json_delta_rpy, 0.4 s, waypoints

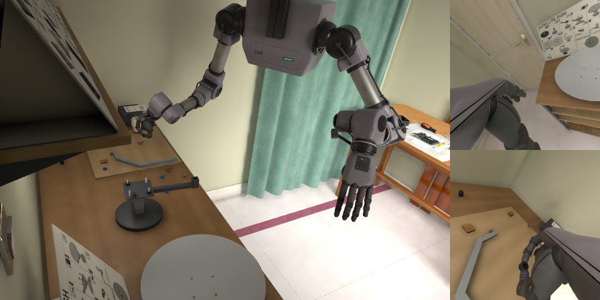R 286 -469 117, 0 1 -100, -26 -96 0, 4, tips 15 32 108, 22 57 110, 5 44 65, -12 42 58, -28 40 53. L 460 420 306, 0 1 -100, -98 -20 0, 96, tips 15 12 123, 26 -105 124, 5 -106 125, -16 -106 122, -40 -102 103. Base. Camera 1271 486 857, -76 -42 -50, -52 85 9

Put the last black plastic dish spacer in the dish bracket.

{"right": {"position": {"x": 77.8, "y": 77.0, "z": 43.6}, "rotation": {"roll": -0.2, "pitch": 0.0, "yaw": 33.3}, "grip": 0.00, "thumb": {"thumb_x": 1.4, "thumb_y": 3.3, "thumb_z": -1.6}, "index": {"index_x": 0.1, "index_y": -3.5, "index_z": -1.6}, "middle": {"middle_x": 0.0, "middle_y": 0.1, "middle_z": 0.0}, "ring": {"ring_x": 0.1, "ring_y": 0.0, "ring_z": -0.1}, "little": {"little_x": 0.4, "little_y": -0.7, "little_z": 0.6}}, "left": {"position": {"x": 0.2, "y": -0.1, "z": 0.0}, "rotation": {"roll": -0.1, "pitch": 0.0, "yaw": 0.0}}}
